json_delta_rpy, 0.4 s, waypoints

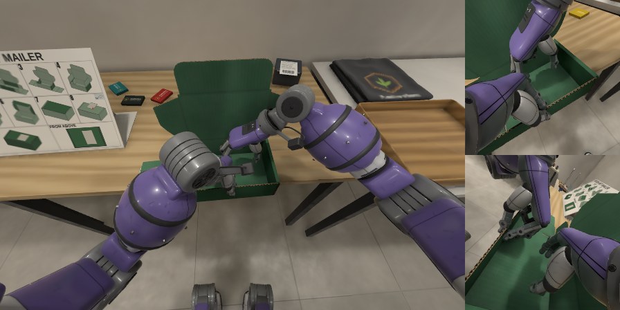R 452 -27 838, -1 0 -100, 5 100 0, 61, tips 14 9 125, 24 85 126, 6 85 126, -10 41 67. L 356 4 837, -28 -23 -93, -96 1 29, 0, tips 17 -38 124, 23 -52 126, 6 -51 125, -10 -43 56. Base. Head 0 55. Camera 171 0 1261, 57 0 -82, 0 -100 0

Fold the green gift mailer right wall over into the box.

{"right": {"position": {"x": -0.3, "y": 0.1, "z": -42.9}, "rotation": {"roll": 0.2, "pitch": -0.3, "yaw": 0.0}, "grip": 0.85, "thumb": {"thumb_x": 1.0, "thumb_y": -10.3, "thumb_z": -0.1}, "index": {"index_x": 0.0, "index_y": 9.6, "index_z": -0.1}, "middle": {"middle_x": 0.0, "middle_y": 10.0, "middle_z": -0.1}, "ring": {"ring_x": 0.0, "ring_y": 0.0, "ring_z": -0.2}}, "left": {"position": {"x": 0.2, "y": -0.1, "z": -1.7}, "rotation": {"roll": 0.1, "pitch": 0.3, "yaw": -0.1}, "thumb": {"thumb_x": 5.3, "thumb_y": -33.9, "thumb_z": -17.0}, "index": {"index_x": -5.5, "index_y": 21.5, "index_z": -10.4}, "middle": {"middle_x": -0.5, "middle_y": 7.5, "middle_z": -4.0}, "ring": {"ring_x": 0.0, "ring_y": -0.1, "ring_z": 0.0}}, "head": {"pan": 0.2, "tilt": -0.1}}
